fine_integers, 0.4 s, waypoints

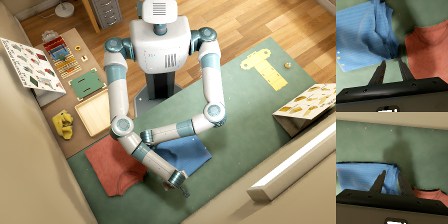R 754 -24 125, -1 0 -100, 37 -93 0, 45. L 549 -129 124, 0 0 -100, 37 -93 0, 45. Base. Camera 828 -80 1452, -35 6 -94, 14 99 1
75381,-2403,12454,-30843,-5928,98,4478,54940,-12945,12427,30826,5966,35,4516,0,0,0

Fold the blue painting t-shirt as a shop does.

75339,-2485,12035,-30759,-6047,65,4478,54939,-12968,11979,30888,6107,-52,4516,3,-3,1
